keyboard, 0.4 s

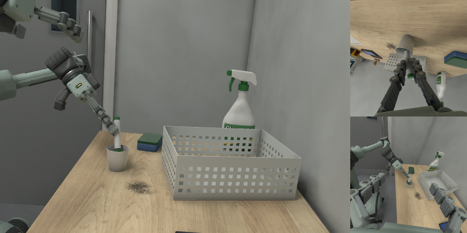R -238 41 728, 26 42 87, 96 -2 -28, 116. L -149 286 963, 68 67 -30, 1 40 92, 15. Camera 393, 2 24 97, 100 -8 0

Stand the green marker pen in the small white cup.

L> f2 z26
